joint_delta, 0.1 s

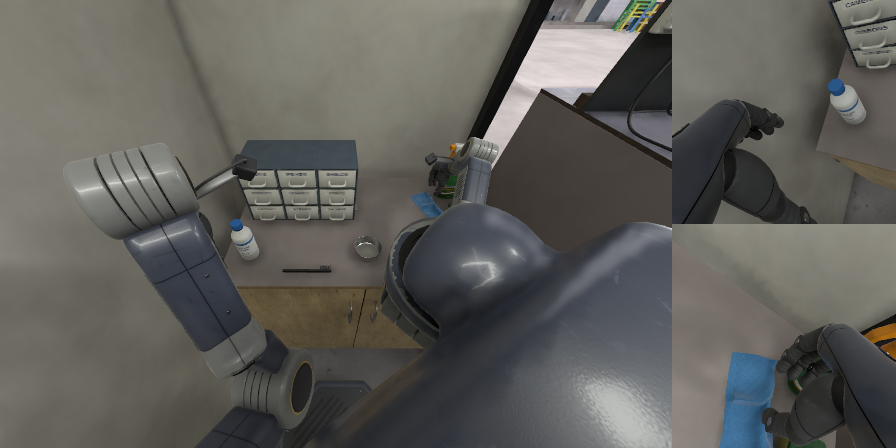R joints 88 52 -22 65 30 -77 -17, 287 -755 99, 1 0 -100, 67 -74 1, 40, tips 15 20 124, 21 74 125, 4 75 126, -13 75 122, -28 77 109. L joints -65 62 22 99 -54 -115 7, 424 -61 281, 0 0 -100, -100 0 0, 96, tips 15 12 123, 21 -106 124, 4 -106 125, -13 -107 122, -28 -104 102. Torso joints 573. Head -45 48. Camera 88 -59 612, 47 -47 -75, -71 -71 0

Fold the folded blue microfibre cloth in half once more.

R523519492472574484396499t500500500i500500500r500500500l500500500
